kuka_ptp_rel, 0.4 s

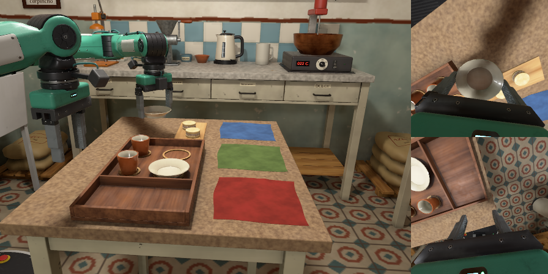R joints 88 17 -79 90 -92 100 -118, 593 -8 140, 0 0 -100, 18 -98 0, 60. L joints 85 74 -81 110 90 -94 15, 513 435 99, 0 0 -100, 34 94 0, 103. Torso joints 530. Base. Camera 1058 -435 373, -37 87 -34, 92 39 1

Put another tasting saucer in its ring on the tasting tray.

R: PTP_REL {A1 0.01, A2 -0.01, A3 0.00, A4 0.04, A5 0.00, A6 0.01, A7 0.05}
L: PTP_REL {A1 -0.28, A2 -10.25, A3 0.49, A4 -6.97, A5 -1.35, A6 -0.70, A7 3.14}
L: GRIP(97.9)
